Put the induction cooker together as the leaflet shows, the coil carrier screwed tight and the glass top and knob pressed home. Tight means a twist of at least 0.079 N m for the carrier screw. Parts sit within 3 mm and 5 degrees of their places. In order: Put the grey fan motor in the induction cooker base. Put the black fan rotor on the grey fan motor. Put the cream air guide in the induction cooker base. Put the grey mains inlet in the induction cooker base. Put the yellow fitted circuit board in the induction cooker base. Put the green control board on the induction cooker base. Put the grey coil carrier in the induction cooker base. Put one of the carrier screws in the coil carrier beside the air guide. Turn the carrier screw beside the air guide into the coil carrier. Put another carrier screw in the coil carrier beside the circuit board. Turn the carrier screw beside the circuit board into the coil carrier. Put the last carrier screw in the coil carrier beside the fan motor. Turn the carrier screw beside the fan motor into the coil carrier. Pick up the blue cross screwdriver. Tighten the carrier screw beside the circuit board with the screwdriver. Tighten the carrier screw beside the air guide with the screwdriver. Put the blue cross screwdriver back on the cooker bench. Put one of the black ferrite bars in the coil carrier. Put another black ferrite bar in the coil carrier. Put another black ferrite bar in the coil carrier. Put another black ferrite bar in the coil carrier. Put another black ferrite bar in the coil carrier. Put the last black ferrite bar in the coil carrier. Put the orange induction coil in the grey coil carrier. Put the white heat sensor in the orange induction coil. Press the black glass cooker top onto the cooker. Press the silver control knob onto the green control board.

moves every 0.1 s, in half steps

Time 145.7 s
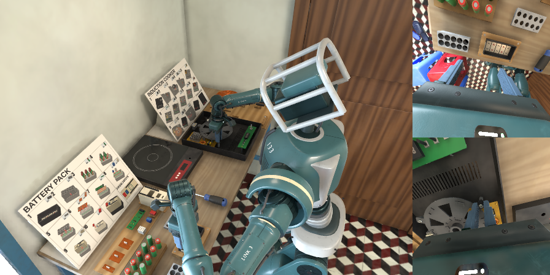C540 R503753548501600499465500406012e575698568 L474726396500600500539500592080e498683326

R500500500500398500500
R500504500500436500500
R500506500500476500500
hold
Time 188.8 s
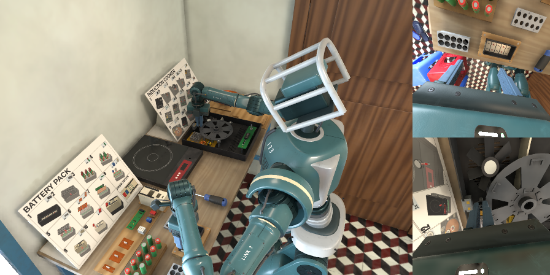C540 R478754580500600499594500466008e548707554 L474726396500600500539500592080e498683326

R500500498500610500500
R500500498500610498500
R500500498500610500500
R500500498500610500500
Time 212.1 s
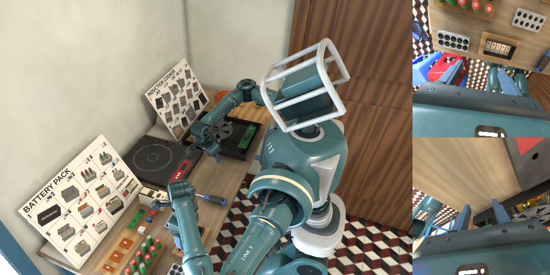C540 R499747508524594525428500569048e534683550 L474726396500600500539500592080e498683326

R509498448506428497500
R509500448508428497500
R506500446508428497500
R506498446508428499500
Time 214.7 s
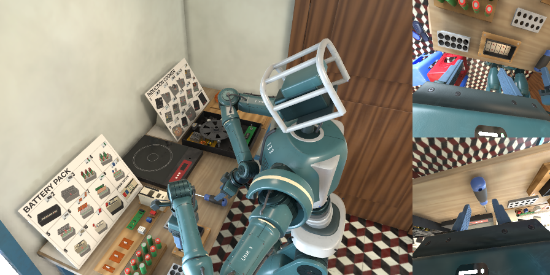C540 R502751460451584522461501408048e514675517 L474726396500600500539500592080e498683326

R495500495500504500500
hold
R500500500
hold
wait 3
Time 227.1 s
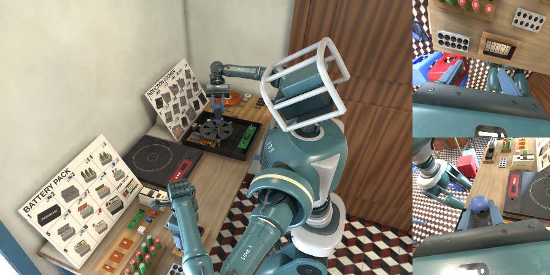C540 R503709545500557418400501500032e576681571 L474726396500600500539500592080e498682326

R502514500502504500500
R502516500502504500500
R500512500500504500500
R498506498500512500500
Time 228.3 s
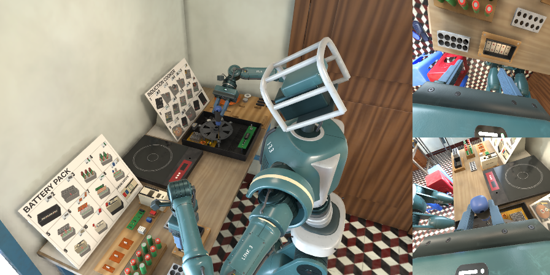C540 R502712545459557429413500550032e598681571 L474726396500600500539500592080e498682326

R500502500499534496500
R500502500500534498500
R500502500497532496500
R500502500497528496500
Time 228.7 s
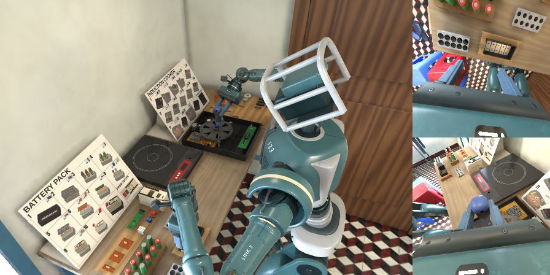C540 R502712545443557441428500569032e607679570 L474726396500600500539500592080e498682326

R500502500497526496500
R500502500497516496500
hold
hold
hold
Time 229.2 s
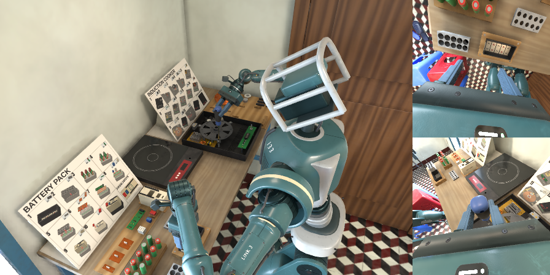C540 R501712546439557446434500575032e610679569 L474726396500600500539500592080e498682326

R502502500497512496500
R500502500497524496500
R500502500497530496500
R500502502497532496500
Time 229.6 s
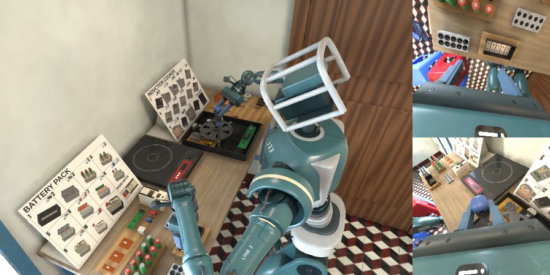C540 R501712546432557454444500583032e614678568 L474726396500600500539500592080e498682326

R500502502497534496500
R500502502495534497500
R502502502496532499500
R502502502496526499500
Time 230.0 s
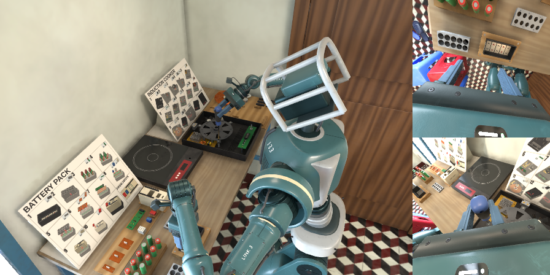C540 R501712546423557470463499593032e618677566 L474726396500600500539500592080e498682326

R500500500495516497500
hold
hold
hold
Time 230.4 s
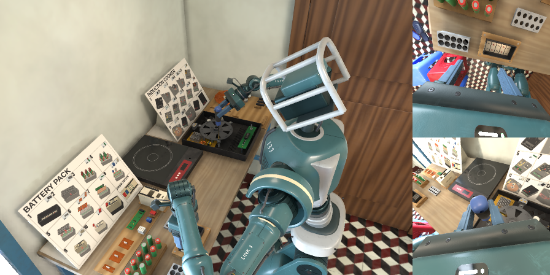C540 R501712546422557474468499595032e619677566 L474726396500600500539500592080e498683326

R500500502496500499500
R497496507495496497500
R497484505
R501470504500498500500
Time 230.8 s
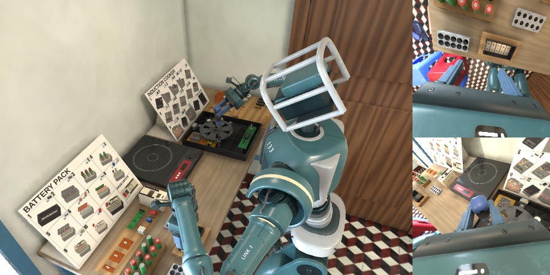C540 R500712547424558472467502594032e618677566 L474726396500600500539500592080e498683326

R509468515500494502500
R516484532500488500500
R522494553500482500500e508506499
R531498568500478500500
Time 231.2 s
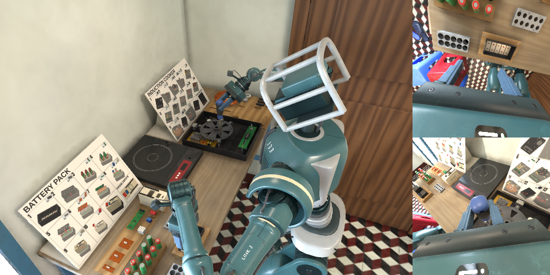C540 R504707554426558466459502591032e620677566 L474726396500600500539500592080e498683326

R536498573500474502500
R536498575500472502500
R534502575500474500500
R534500575500474500500
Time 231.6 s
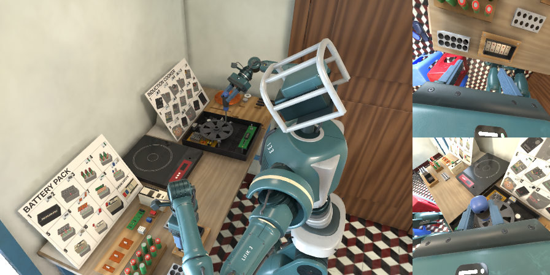C540 R511707570434557451442502581032e617678567 L474726396500600500539500592080e498683326

R533500567502476500500
R529504558502480500500
R519510537500486500500
R508516519
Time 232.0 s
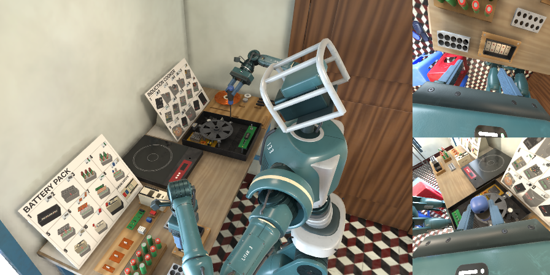C540 R518707583442556442430501571032e610679569 L474726396500600500539500592080e498683326

R501514508502498498500
hold
hold
hold
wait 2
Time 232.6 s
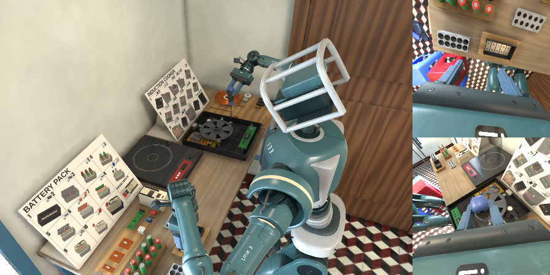C540 R518709584443557441429501571032e609680569 L474726396500600500539500592080e498683326

hold
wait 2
R502506500500504502500
R502512500498506502500
R500514502
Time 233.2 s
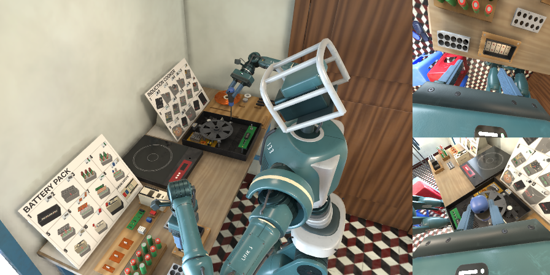C540 R518711583441556443431501572032e610680569 L474726396500600500539500592080e498683326

R498512500500504500500
R498506500500512500500
R500506500500522500500
R500506502500528498500
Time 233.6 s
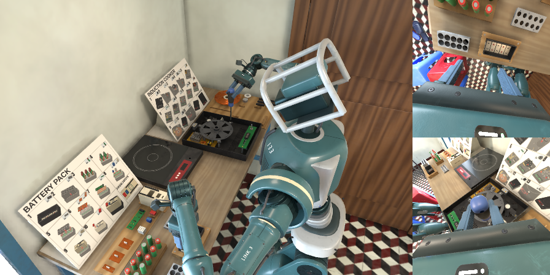C540 R518711584434556450440501580032e614679568 L474726396500600500539500592080e498683326

R498506502500532498500
R498506502500534498500
R498506502500534498500
R498506502500534498500
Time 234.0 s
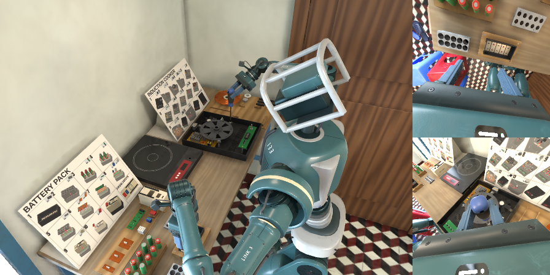C540 R517712584423556469462500593032e623676564 L474726396500600500539500592080e498683326

R500504500497534496500
R502504500497534496500
R502504500497532496500
R502504502497532496500
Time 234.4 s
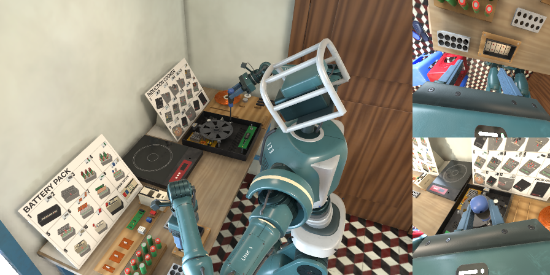C540 R517712585418556489487500599032e630674560 L474726396500600500539500592080e498683326

R502504502495534497500
R502504500495530497500
R502504498497522496500
R502504498495512497500e504496497
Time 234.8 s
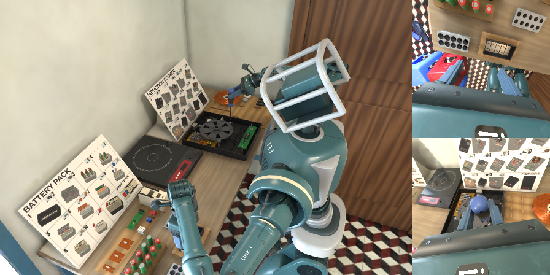C540 R517712585418556506507500600032e633669558 L474726396500600500539500592080e498683326

hold
hold
hold
R502504498497510496500
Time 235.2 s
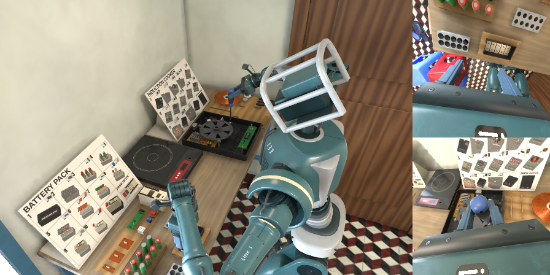C540 R517712585418556507509500600032e633670557 L474726396500600500539500592080e498683326

R502506500497520496500
R502506500495528497500
R502506500495530497500
R502506500495530497500
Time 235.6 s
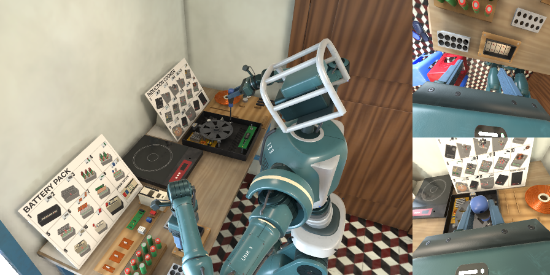C540 R517712586421556524529500596032e633665557 L474726396500600500539500592080e498683326

R502506500495530497500
R500506500495528497500
R500504500496524499500
hold
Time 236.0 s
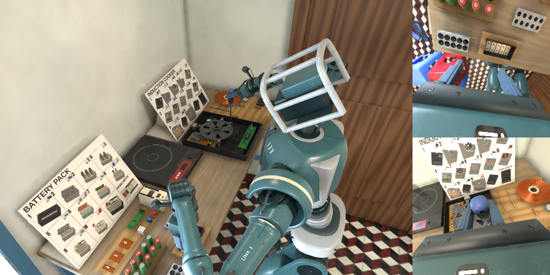C540 R517712586427556539547500588032e632668558 L474726396500600500539500592080e498683326

R502504498496504499500
hold
hold
R500506498496512499500
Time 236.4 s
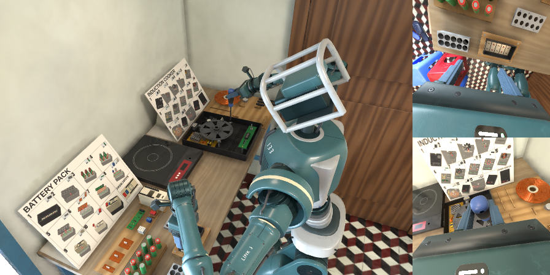C540 R517712587427556540548500587032e632668558 L474726396500600500539500592080e498683326

R502506500496526499500
R502506500496534499500
R502504500496536499500
R502504500496532499500
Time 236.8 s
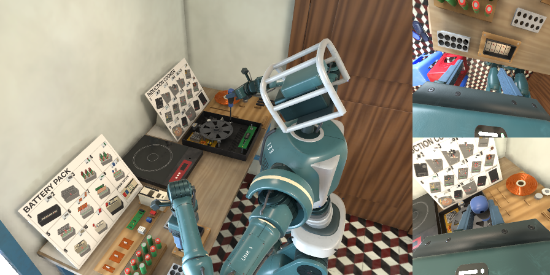C540 R518712587440556557568500573032e627672562 L474726396500600500539500592080e498683326

R502504500496526501500
R500504500496516501500
hold
hold
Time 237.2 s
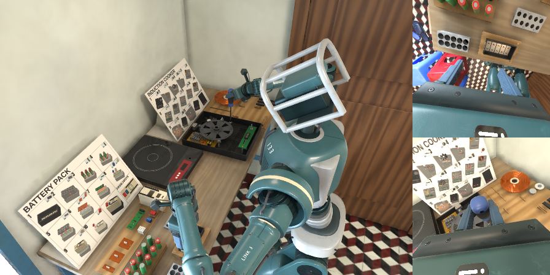C540 R518712587445556562575500566032e623675564 L474726396500600500539500592080e498683326

R500504498
hold
R498502502496494499500
R499498504496490499500
R501488504
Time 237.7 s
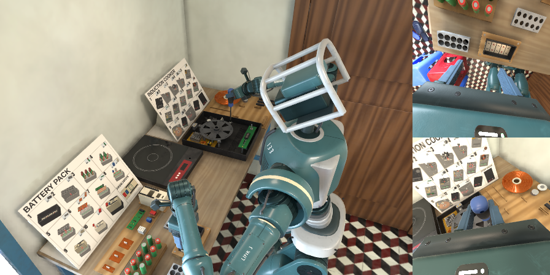C540 R518712588443558558572501569032e624674563 L474726396500600500539500592080e498683326

R500478502498494500500
R496478501500482500500
R494484499500466500500
R495492497500454500500
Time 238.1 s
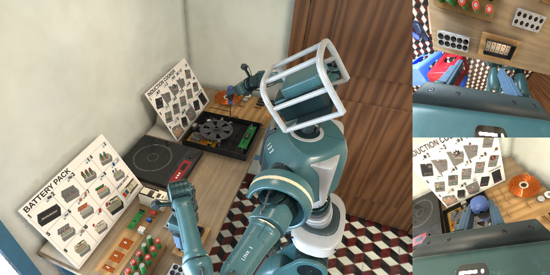C540 R517708587433558546558502581032e628671561 L474726396500600500539500592080e498683326

R495496495500450500500
R495496495500450502500
R495496497502454502500
R498496498502458502500
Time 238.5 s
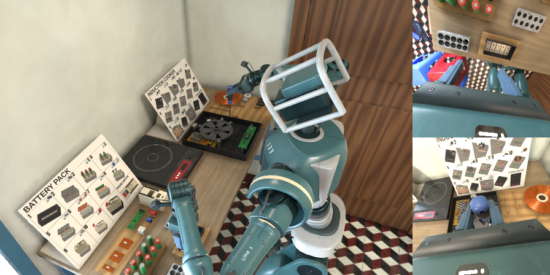C540 R516707586421558520526502597032e632666557 L474726396500600500539500592080e498683326

R497498496500458500500e501522504
R497500494500454500500e494544511
R499502492502444500500
R498500490502436500500
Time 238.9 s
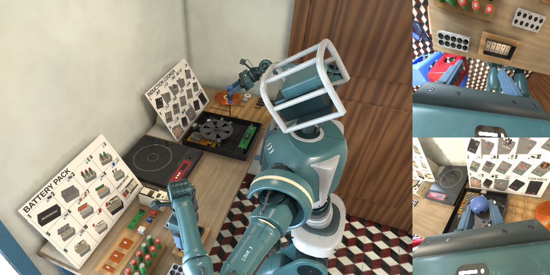C540 R516707585419558489488502599032e630673560 L474726396500600500539500592080e498684326

R500500490500430500500
R502498489500428502500
R504500491500426502500
R507500493500424500500e399520539
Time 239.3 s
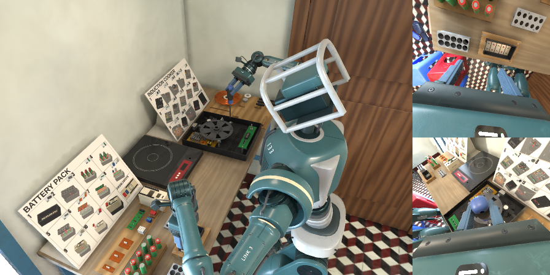C540 R517707584436557448438502578032e616678567 L474726396500600500539500592080e498684326

R509504494500426500500e390512531 Le498496500
R509508496502434500500
R508510499502452500500
R504512499502472500500
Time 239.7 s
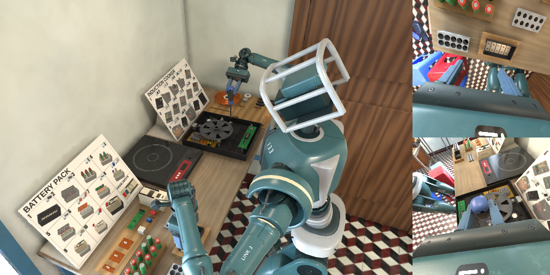C540 R518708583463556426411501545032e595681572 L474726396500600500539500592080e498683326

R502508500502488500500
hold
R502500500500500498500
hold
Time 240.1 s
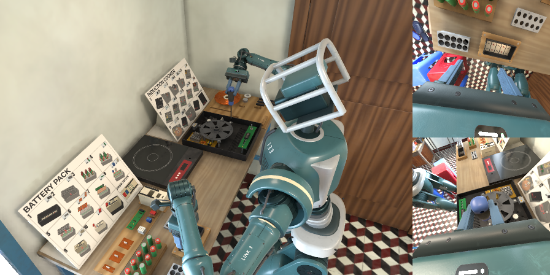C540 R519709583466557425409501542032e592681572 L474726396500600500539500592080e498683326

hold
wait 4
R498508502500502500500
R496514503500506500500
R498514502
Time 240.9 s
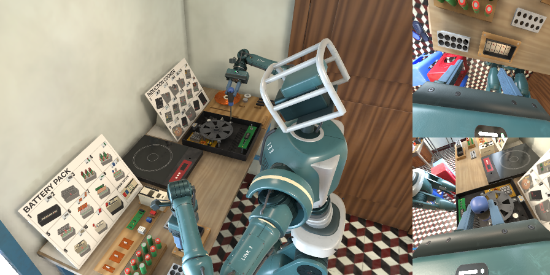C540 R518710583464557426410501544032e592681572 L474726396500600500539500592080e498683326

R500510500500504502500
R500508500500512500500
R498508500500522500500
R498508500500528500500
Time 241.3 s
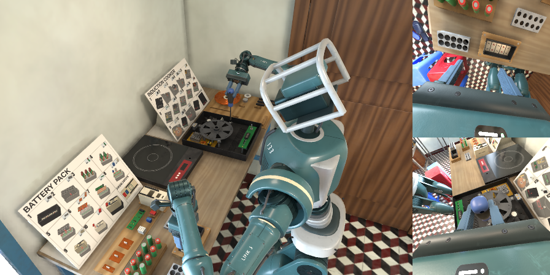C540 R518711583457556429415500552032e598681571 L474726396500600500539500592080e498683326

R498504502500532498500
R498506502500534498500
R498506502500534498500
R498506500500534498500
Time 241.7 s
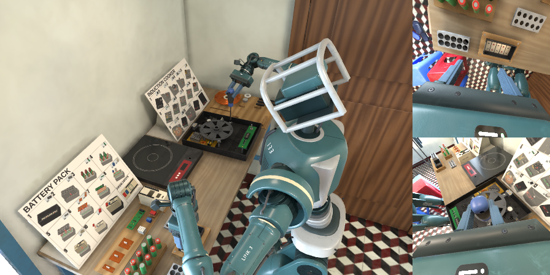C540 R517711584440556442430500572032e610680569 L474726396500600500539500592080e498683326

R498506500500534498500
R500506502500534498500
R500504502499532496500
R500504502499532496500
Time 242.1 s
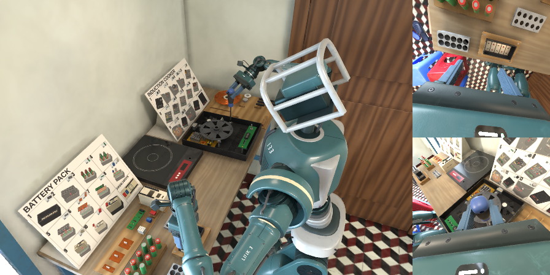C540 R517712584428556459451500587032e620677565 L474726396500600500539500592080e498683326

R500504502498534498500
R500504502498530498500
R500504500497522496500
R500504500497514496500
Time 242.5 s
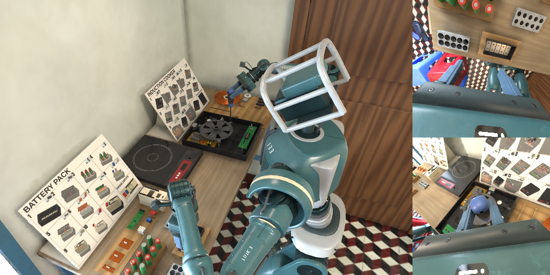C540 R517712584421556475470500595032e626675562 L474726396500600500539500592080e498683326

hold
hold
R502504500498512498500
R502504500497524496500e520496488
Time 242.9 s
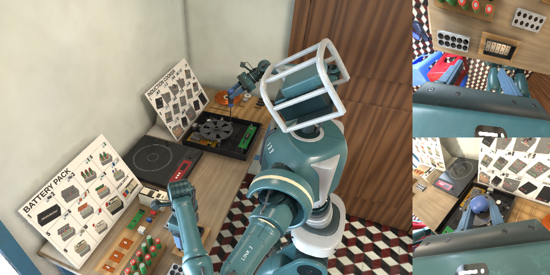C540 R517712585420556479475500597032e628675561 L474726396500600500539500592080e498683326

R500504502497530496500
R501504504495532497500
R503506504495534497500
R502506502497534496500
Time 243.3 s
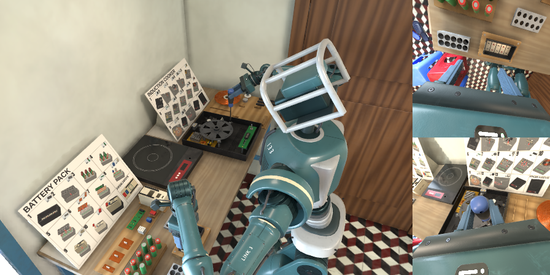C540 R517712585417556497496500600032e632672559 L474726396500600500539500592080e498683326

R502504502497530496500
R502504502495524497500
R502504502496516499500
hold
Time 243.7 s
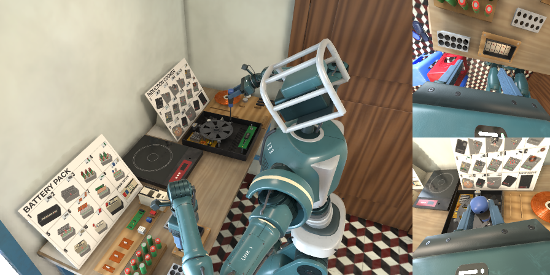C540 R517712585418556510511500599032e633669557 L474726396500600500539500592080e498683326

hold
R499502504495500497500
R497498507495496497500
R497486505498496498500
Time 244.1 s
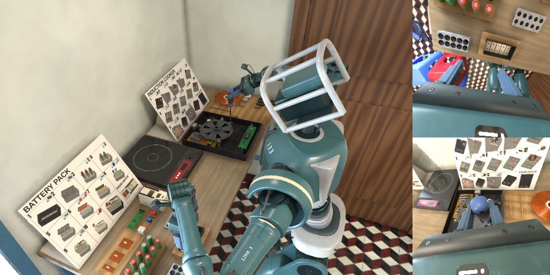C540 R516712586418557508511502599032e632670558 L474726396500600500539500592080e498683326

R496474501500496500500
R485470497500490502500
R468482494500484502500
R450494493500476500500
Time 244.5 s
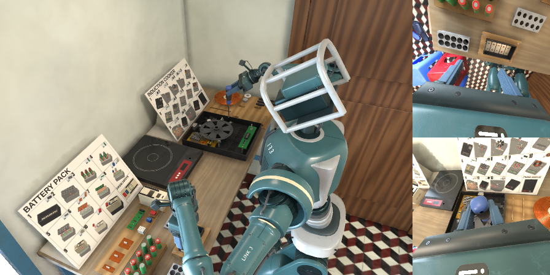C540 R513707585418557501503502600032e629672560 L474726396500600500539500592080e498683326

R439498489500468500500
R434498486500466500500
R434498486502466502500
R435500488502466502500
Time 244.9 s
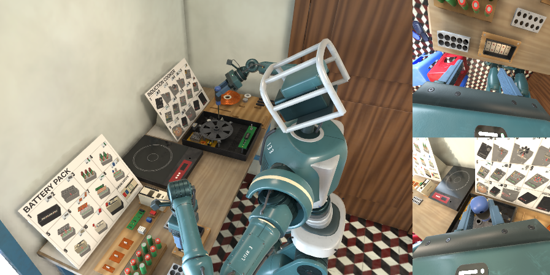C540 R499707583420557481478502597032e614679568 L474726396500600500539500592080e498683326

R435500490500466500500
R435500490500466500500e408522517
R437500487500466500500e401514512
R441500489500468500500
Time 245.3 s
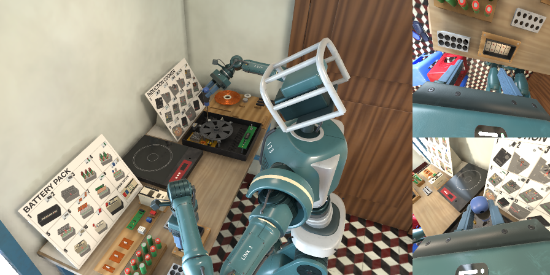C540 R485707580428557460453502588032e593684572 L474726396500600500539500592080e498683326

R448502491500472500500
R466508494502482500500
R483514495502492500500
R496510499500498502500
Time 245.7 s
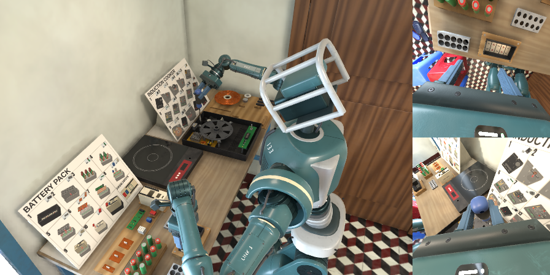C540 R477708578435557450440501580032e579686571 L474726396500600500539500592080e498683326

hold
R500500502500500500500
hold
hold
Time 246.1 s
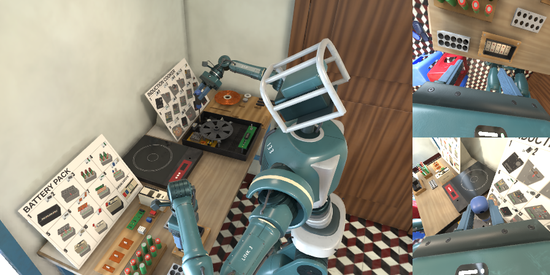C540 R477709578435557450440501580032e579686571 L474726396500600500539500592080e498683326

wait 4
R500506498500502500500
R500512498498504500500
R502514500
R502510500500504500500
